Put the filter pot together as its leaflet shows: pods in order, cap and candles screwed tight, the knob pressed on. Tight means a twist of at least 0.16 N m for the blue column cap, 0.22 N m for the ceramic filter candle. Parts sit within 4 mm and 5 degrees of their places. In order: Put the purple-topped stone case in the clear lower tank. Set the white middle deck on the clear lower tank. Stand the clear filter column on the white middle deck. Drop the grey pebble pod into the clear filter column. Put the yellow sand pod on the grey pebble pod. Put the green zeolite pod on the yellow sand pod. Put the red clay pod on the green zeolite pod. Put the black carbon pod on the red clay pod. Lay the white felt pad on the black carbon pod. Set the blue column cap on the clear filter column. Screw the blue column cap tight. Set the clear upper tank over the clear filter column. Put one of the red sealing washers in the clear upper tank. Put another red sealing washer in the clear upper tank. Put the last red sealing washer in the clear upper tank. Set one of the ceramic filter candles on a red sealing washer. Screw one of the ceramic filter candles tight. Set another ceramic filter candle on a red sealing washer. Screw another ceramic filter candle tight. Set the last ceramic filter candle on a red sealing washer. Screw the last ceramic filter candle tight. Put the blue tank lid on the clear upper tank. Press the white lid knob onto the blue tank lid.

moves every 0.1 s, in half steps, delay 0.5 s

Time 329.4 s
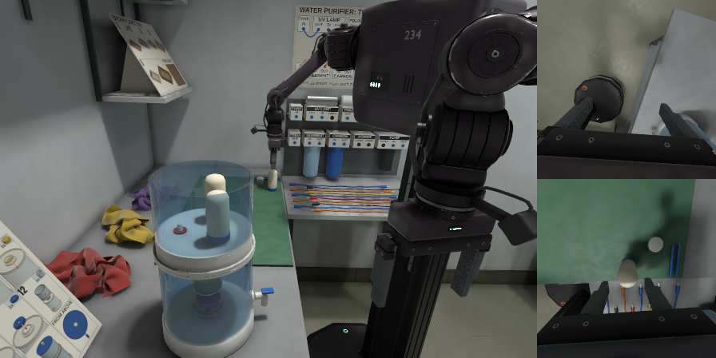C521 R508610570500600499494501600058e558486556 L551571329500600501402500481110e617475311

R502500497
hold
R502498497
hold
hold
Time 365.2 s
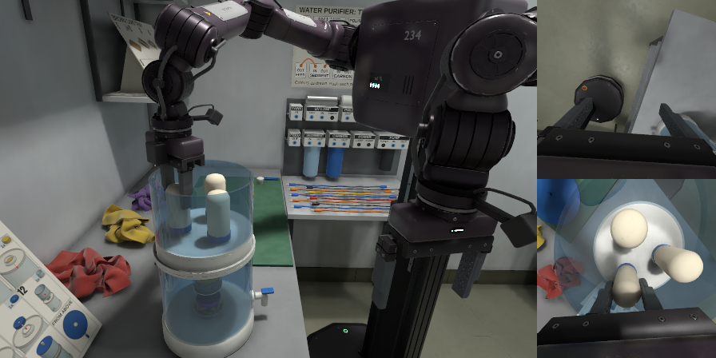C521 R458564379499600500576500435041e488474447 L551571329500600501402500481110e618475311

R502500504
hold
R502498504
hold
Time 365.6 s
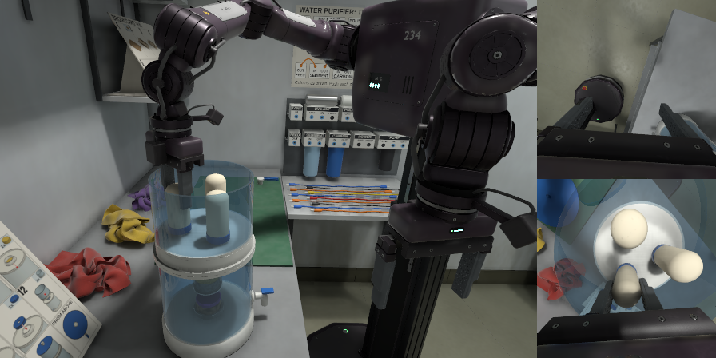C521 R458564380500600500574500433041e488475447 L551571329500600501402500481110e618475311

R502498504500500500515
R502498504500500500508
hold
hold
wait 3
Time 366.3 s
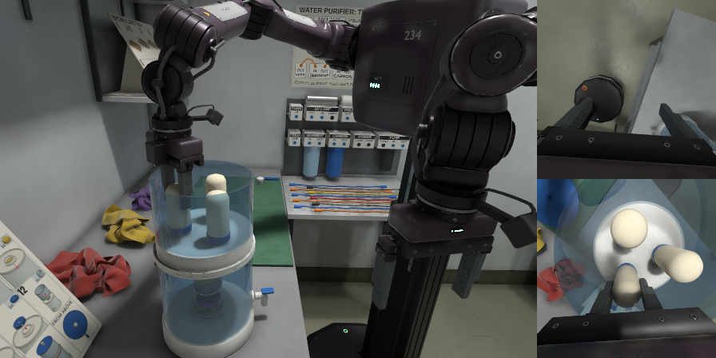C521 R458564380500600500575500433042e488475446 L551571329500600501402500481110e618475311

hold
R502474504
R502448504
R502432504e516458498
R503426507e520450499
R501434513e519456501
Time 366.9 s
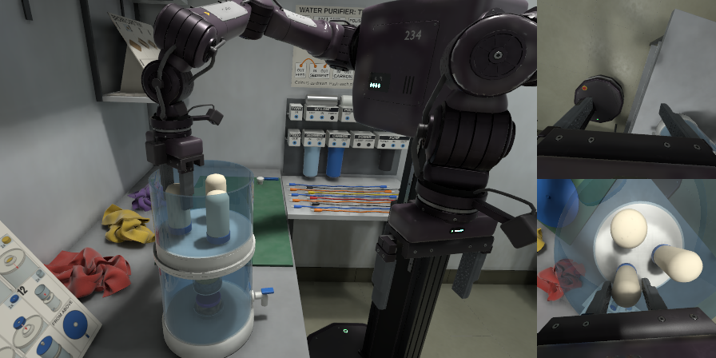C521 R458564379500600500575500433049e488475446 L551571329500600501402500481110e618475311

R499452523e512464511
R496468548e494472537
R490480575498498499500e481478564
R485494596498494499500e477484584
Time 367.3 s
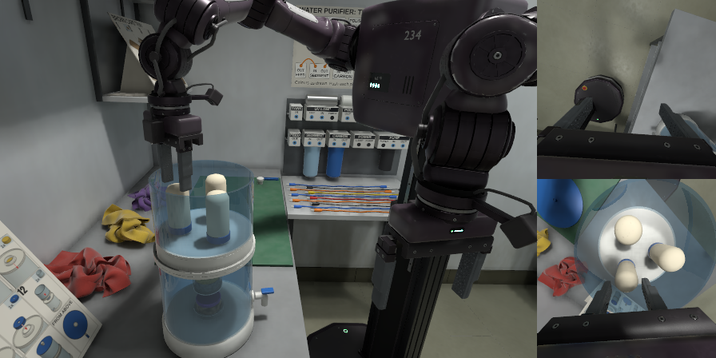C521 R458550380499600500575500433049e490466447 L551571329500600501402500481110e618475311

R486504606500492500500
R488514606500492500500
R491524603500492500500
R490536600501490498500
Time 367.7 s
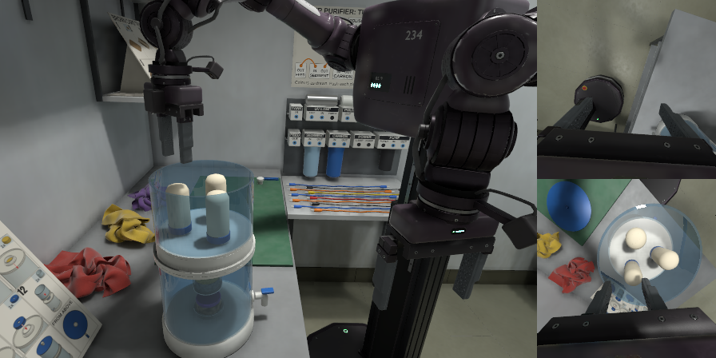C521 R457543389500600500575500434049e489458457 L551571329500600501402500481110e618475311

R488544596501490498500
R490552593500490500500
R491556591502490501500
R492562586502492501500
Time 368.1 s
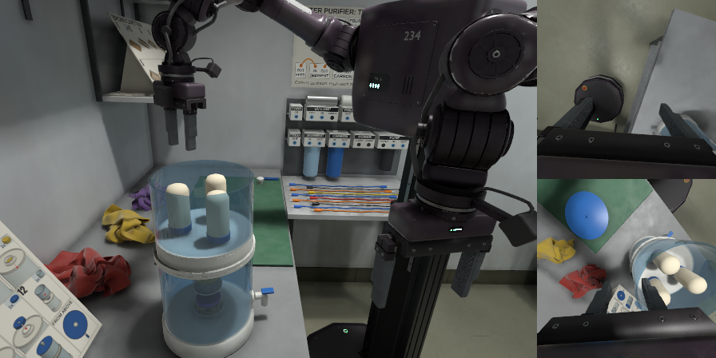C521 R454546412499600499579500439049e485458479 L551571329500600501402500481110e618475311

R494566580500492500477e497544554
R494572576500492500500e497558554
R494576573500494500500e499564548
R494580569500494500500e502560540
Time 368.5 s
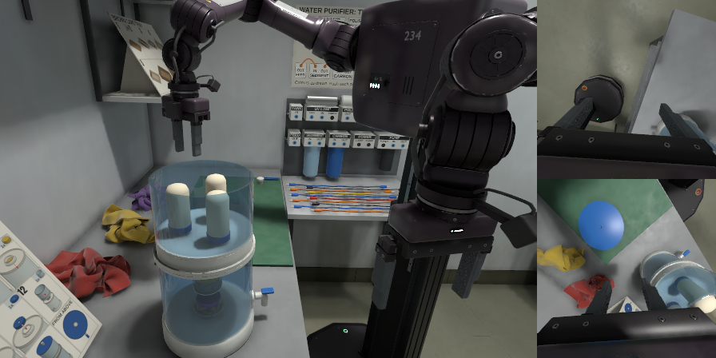C521 R452557432500600500584500445049e484463496 L551571329500600501402500481110e618475311

R494582562e504560534
R496586555499496502500e503556521
R497590547e500546507
R499594538e497548501
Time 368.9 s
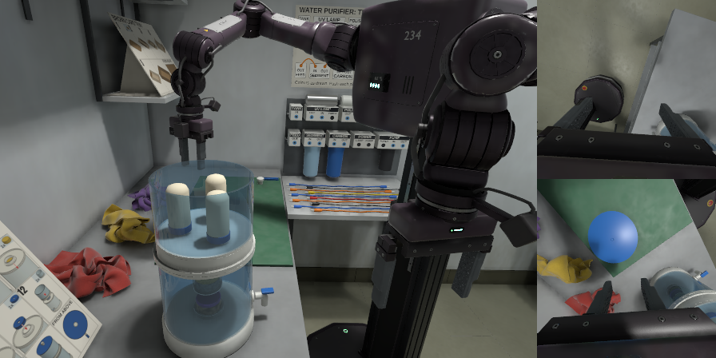C521 R450573449500600500587500450032e485475509 L551571329500600501402500481110e618475311

R500598529e492550487
R499594519e488546475
R502584508
R502564504
